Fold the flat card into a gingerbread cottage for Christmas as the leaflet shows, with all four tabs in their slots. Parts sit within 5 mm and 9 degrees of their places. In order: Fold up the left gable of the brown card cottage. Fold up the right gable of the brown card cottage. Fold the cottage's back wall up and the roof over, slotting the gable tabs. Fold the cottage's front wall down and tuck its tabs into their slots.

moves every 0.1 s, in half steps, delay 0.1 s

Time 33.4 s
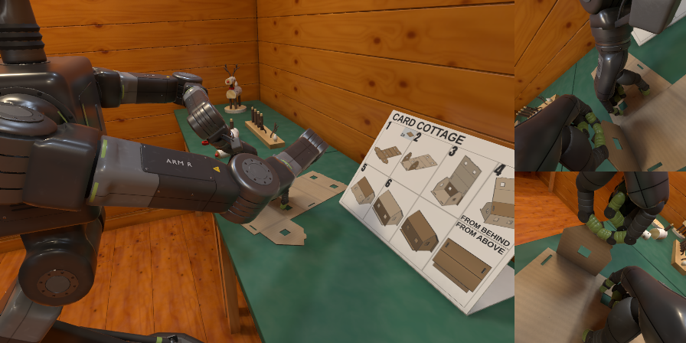C525 R509619450492599494440500580042t515508624i516588626m506543573r491541565l479539559e492564370 L487600452491599512421500439000t517459606i519450607m507455563r490457556l478458551e443546504

L505496493
L501482496496498499500
L498468500493498495500e492472514
L490468512493500493500e480460526
L483478519490500492500e463472535
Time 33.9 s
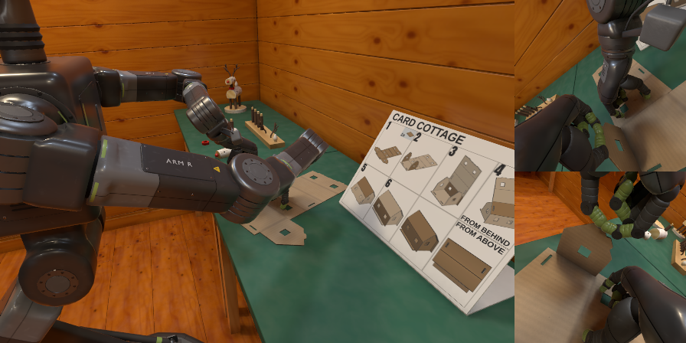C525 R509619450492599494440500580042t515508624i516588626m506543573r490541565l479539559e492564370 L487596451493599508421500439000t517459606i519450607m507455563r490457556l478458551e443543505

L478496524488500492500e452492537
L479510522488500492500
L485526517
L493532509
L500520500
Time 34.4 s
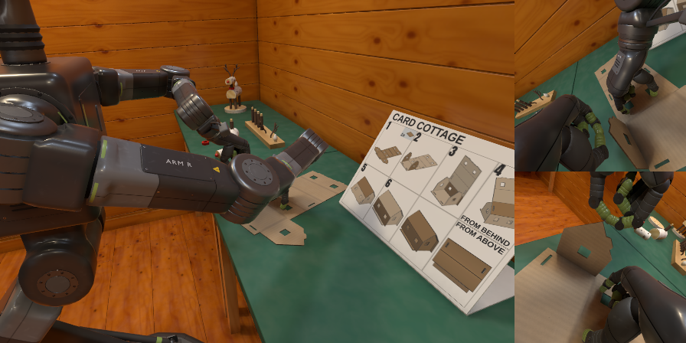C525 R509619450492599494440500580043t515508624i516588626m506543573r490541565l479539559e492564370 L483599457499600500421500439000t517459606i519450607m507455563r490457556l478458551e432541513

L505504491
L506498489
L505498493
L503496495
hold
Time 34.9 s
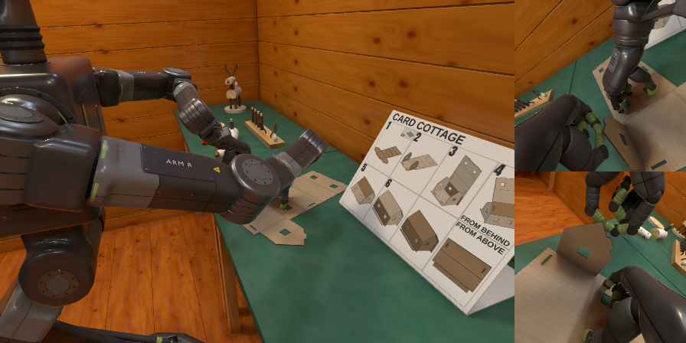C525 R509619450492599494440500580043t515508624i516588626m506543573r490541565l479539559e492564370 L484600456499600501421500439000t517459606i519450607m507455563r490457556l478458551e433543512

L500498498
hold
hold
hold
L502498498
L501498496
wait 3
L502498498
hold
L502498498
hold
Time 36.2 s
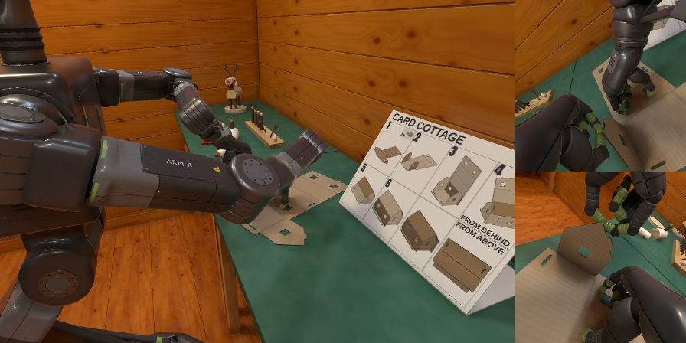C525 R509619450492599494440500580043t515508624i516588626m506543573r491541565l479539559e492564370 L484600455499600501421500439000t517459606i519450607m507455563r490457556l478458551e434543512

hold
R501500492t500507498i500493500m500500499l500500499 L493502507t503482490i503516490m500500501r500500501l500500501
R500488490t501522496i501478498m500500497r499500498l500501498e510492488 L488498514t502498507i499499508m500502503r500501502l500500503
R499470492t503536491i503462493r499500497l500500497e516480485 L490474512t499523517i496476516m500501506r500501505l501502506
R499458492500502500500t503533491i503466491m500500497l501500497e517480481 L496452503500502498500t496533516i496461516m500501506r500502505l501502505
R497498496500500500500t503519493i502480493m500500497r500500497l501501498e498500502 L497500496500500500500t498534510m500500505
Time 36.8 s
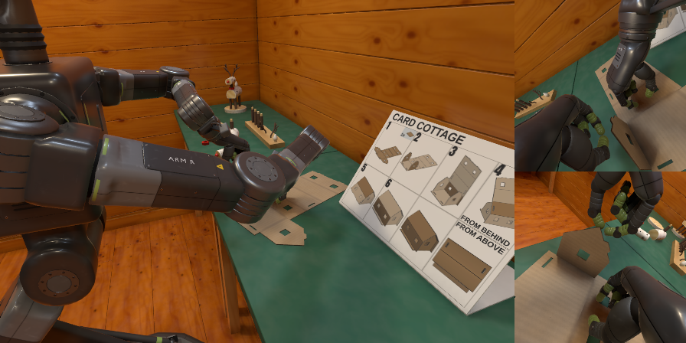C525 R509616449492599494441500581002t517534619i517560622m506543570r490541562l479539556e494562368 L483597458499600500421500439007t517469619i517437620m507456567r490458559l478459555e431542514

Rt501506497i500494498m500500497r500500497l501501498 Lt498520503i499481502m500500506r500500502l500500502
Rt502509485i504491480m500500497l500500498 Lt500509500r500500502l500500502
Rt502509476i505492472m500500497r500501497l500500498 Lr500500502
Rt499483492i499517490m500500497l500500498 Lr500500502
R499498496t499486500i499511499m500500506r500500506l500499505 Lr500500502l501500501
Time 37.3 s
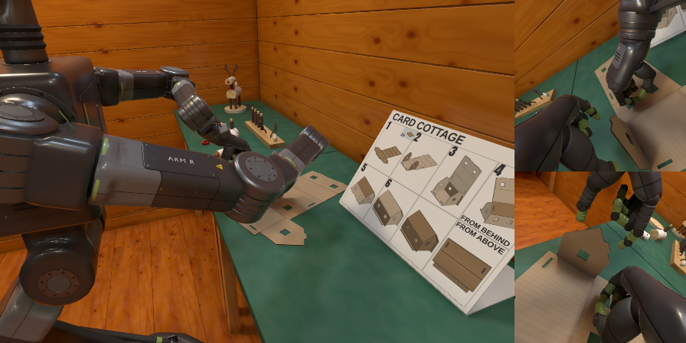C525 R509617449491599493441500580000t519544603i519553605m506543566r490541558l479540553e493562368 L483599458499600500421499439049t515496624i515410625m507456574r490459564l478460558e431542514

Rt498497505i499501504m500500508r500499507 L499496496
R502490487500512498500t500501501i500499502m500500508 L505480493500512500500r500501501
R505478473500528498500t500496500i500504500m500500502l500500503 L512460490498526498500r500501501l500501501
R507480460502536498500t500490500i499510500m500501502r500500502 L518460487498534498500
R509492456502538500500r500500501 L522476488498538500500
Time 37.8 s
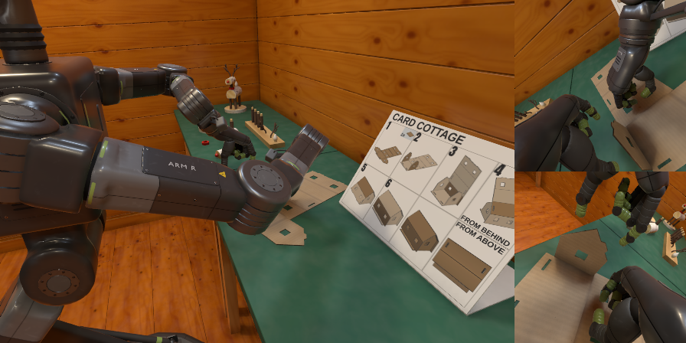C525 R510614446492599494452501588007t518532606i518563608m506543573r490540565l478539559e496563361 L485594457500600499414499449049t515497624i515410625m507456574r490460566l479461559e430539515

R511500458500538500500 L525490490498538500500
R513502459500538500500 L525496490496536501500
R511500459500538500500 L527494489496536499500
R511498456500538500500 L527492489496536499500e489488506
R511498456500538498500 L525492490498536498500
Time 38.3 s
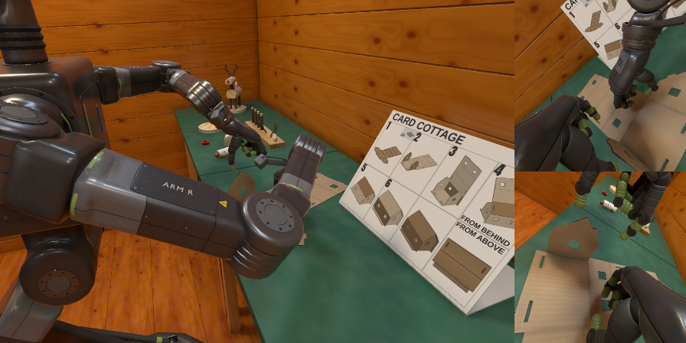C525 R514614434491600498489501599016t517525607i517569608m506544575r490540566l478539560e498568338 L492591454498600497401498485049t515497624i515410625m507456574r490460566l479461560e425536518

R511500456500538498500e498498441 L525494490498536500500
R513500457500538500500 L523496492496536501500
R513500459500538500500 L523498492496536501500
R511500459500538500500 L523502494498536500500
R509496458500538498500 L523504492498538498500
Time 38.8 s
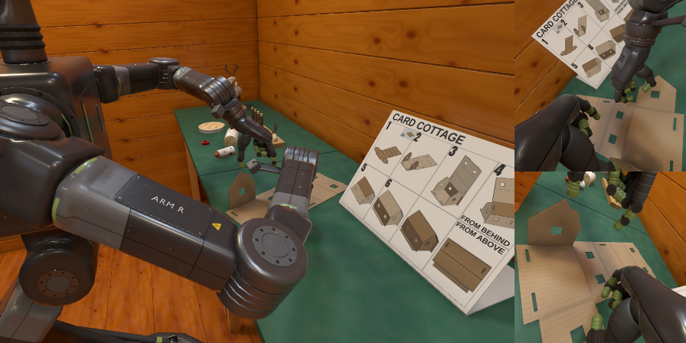C525 R517615424492600501521501598016t517525607i517569608m506544575r490540566l478539560e497568326 L498591452497600496401497515049t515497624i515410625m507456574r490460566l479461560e424534518

R509498456500538498500 L521508494496538499500
R509500456500538498500 L519510495496536501500
R511502458500538500500 L522510496498536500500
R513502459500538500500 L522512496498536498500
R511502459500538498500 L522512498498536498500
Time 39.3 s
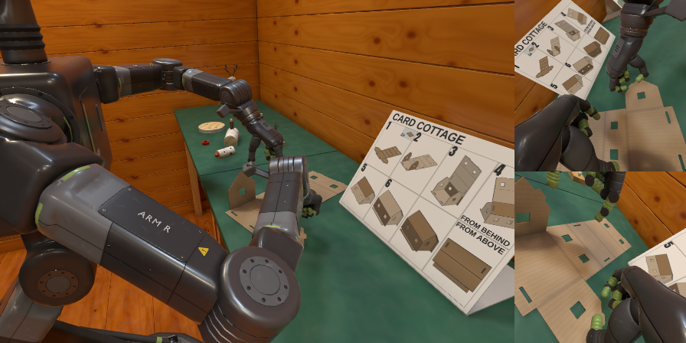C525 R520615412493600503554501584016t517525607i517569608m506544575r490540566l478539560e493570315 L505594451495600495412498547049t515497624i515410625m507456574r490460566l479461560e427535517

R508502462500538498500 L520512499498536500500e522508488
R508506466500536498500 L518512497498536500500e526510485
R509512468500534500500 L516516497496538499500e526518483
R506522477500524500500 L514530498496532499500
R504534487 L514548498498524500500
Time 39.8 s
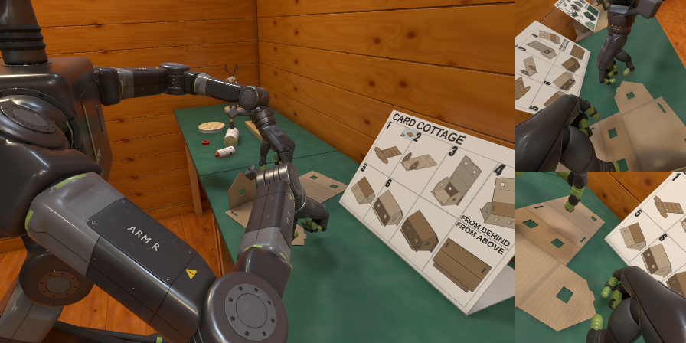C525 R523617403495600506578500562016t517525607i517569608m506544575r490540566l478539560e489573308 L510598450493600493432500574049t515497624i515410625m507456574r490460566l479461560e433538513

R501528496 L506566497500514500500
L495576495
R498500500 L490568492
L490550490
L493528493
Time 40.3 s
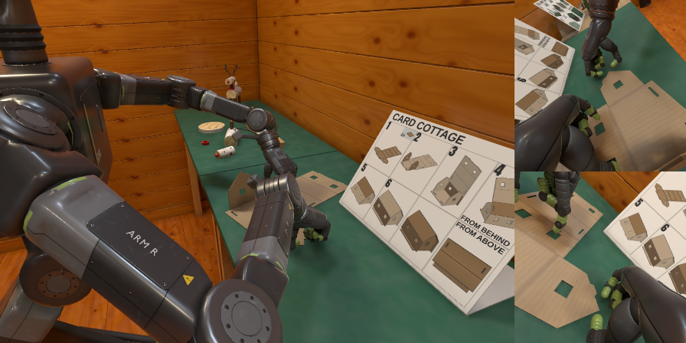C525 R523622402496600505579500561016t517525607i517569608m506544575r490540566l478539560e487575308 L510615449492599494439500579049t515497624i515410625m507456574r490460566l479461560e436548509

hold
hold
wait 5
R496498499 L498500498
R495504497 L495506497
R495510497 L495510497
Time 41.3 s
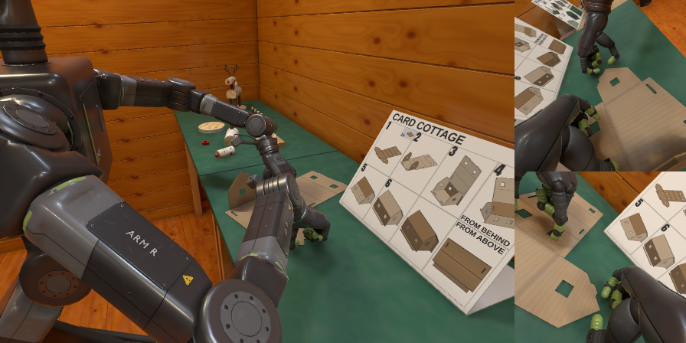C525 R523622402496600505579500561016t517525607i517569608m506544575r490540566l478539560e487575308 L510618448492599494439500579049t515497624i515410625m507456574r490460566l479461560e436550509

R498510498 L495510497
R498506498 L498506498
R498504498
L498504500
R500502500
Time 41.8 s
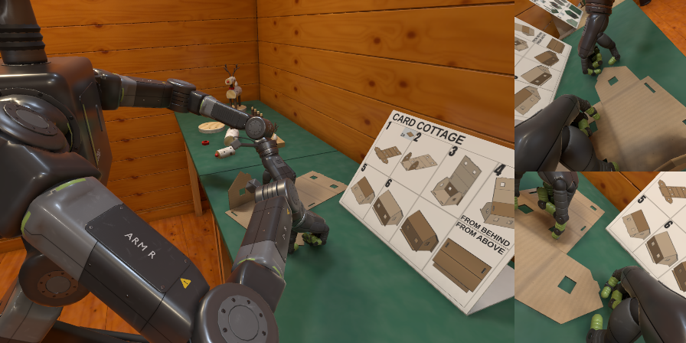C525 R523625402496600505579500561016t517525607i517569608m506544575r490540566l478539560e486576308 L509620448492599494439500579050t515497624i515410625m507456574r490460566l479461560e436551508

R500504500
hold
Lt500499501
hold
Lt501498501
R498502502t499500500i499500501 L496506501
R497502509 L496510501
R494502513 L496514501500500500500t501498500
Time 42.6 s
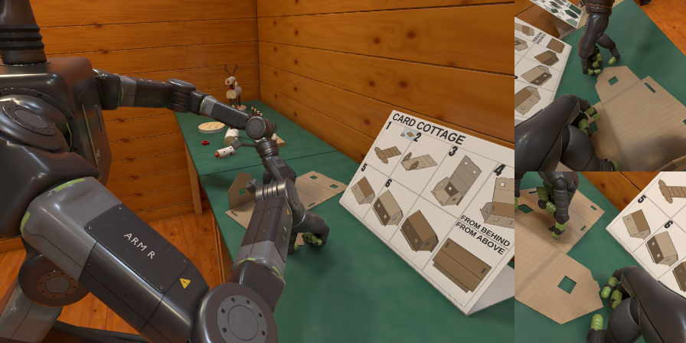C525 R523625402496600505579500561016t517525606i517568607m506544575r490540566l478539560e486576308 L510620448492600494439500579049t515497625i515410625m507456574r490460566l479461560e436551508

R492502514
R492504512 Lt500498500i500503500
R490504514i499502501 Lt500491500i500509500m500500498r500500498l500499498
R488502514t501499500 Lt501485500i501515500m500500497r500500497l501500497
Li501513500m500500497l501499497
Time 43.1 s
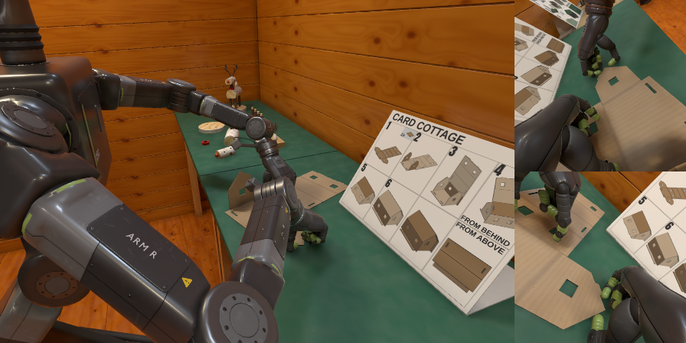C525 R522625404496600506580500560015t516526606i517567607m506544575r490540566l478539560e486577310 L510620447492600494439500579051t515499624i515412625m507456574r490460566l478461559e436551508

R492500510 Lt501487500i501509500m500500497r500500497l501499497
R493492507i499503501 Lt500494500i500501500m500500497r500500497
R493484507t500501500 Lt500497500i500497500m500500497l500500498
R495478507 Lt500499500i500495500m500500497r500500497l500500498
R495472509 Lt500501500i500495500r500499498
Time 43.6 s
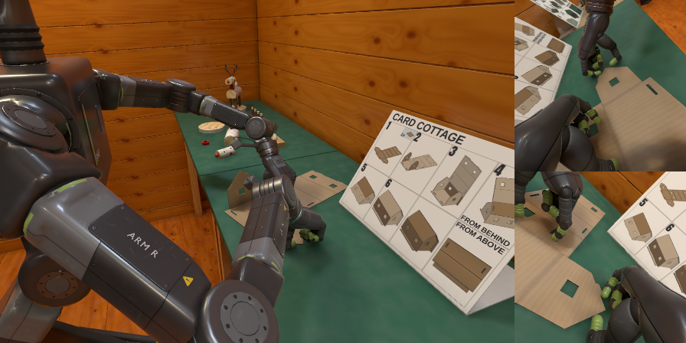C525 R521624404496600505580500560017t517525606i517569608m506544575r490540566l478539560e486577310 L510620448492600494439500579041t515493624i515419625m507456568r490460561l479460555e436551508

R494470511505498503500 Li500494500m499500500r500499500l500499500
R492468512509498507500 Lt500502500m500500502r500499502l500500502
R490464514512498510500i500501500 Li500493500m500500503r500500503
R487462519512498510500 Lt500502500m500500503l500501502
R484460523512498510500 Lr500500502l501501502
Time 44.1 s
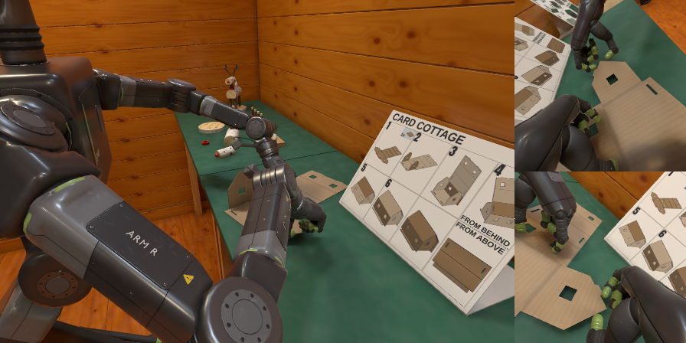C525 R521616406492599510580500560016t517526606i517569608m506544575r490540566l478539560e488575309 L510620447492600494439500579043t515494624i515417625m506456569r490459561l478460555e436551508

R480460526512498508500 Lm500500502r500500502
R477462530510498508500i500500501 Lt500502500
R474464535507498507500 Lm500500502l500500501
R468466540
R463472543e514498536 Lr500500501
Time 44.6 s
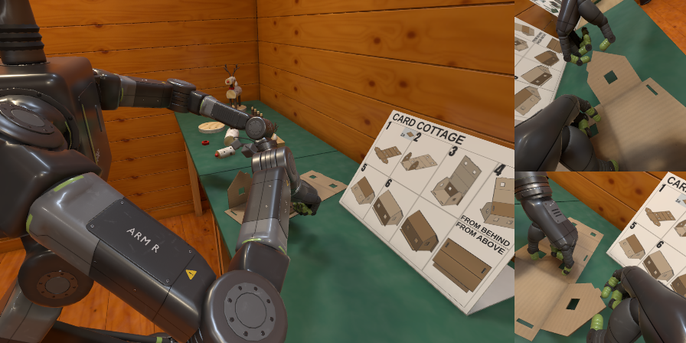C525 R516606412485597520580500561016t517526606i517568607m506544575r490540566l478539560e489574311 L510620447492600494439500579044t515495624i515415625m506456572r490459564l479461557e436551508

R462480547e513500542 Li500496500
R460492550e508506547
R458504550i499501502e502514548
R458518548e498520547
R459534546e492526546
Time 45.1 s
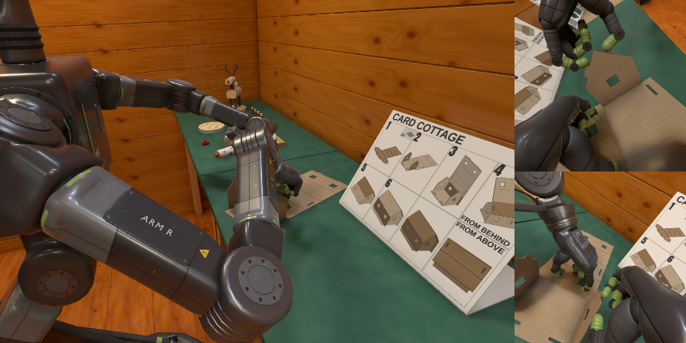C525 R507600424485597521579499561016t517526606i517568607m506544575r490540566l478539560e492575322 L510620447492600494439500579045t515494624i515413625m506456572r490459565l479461558e436551508

R461548543i499502503e487528543
R468558538t500499501
R472546539
R475544533i500500499
R480542526
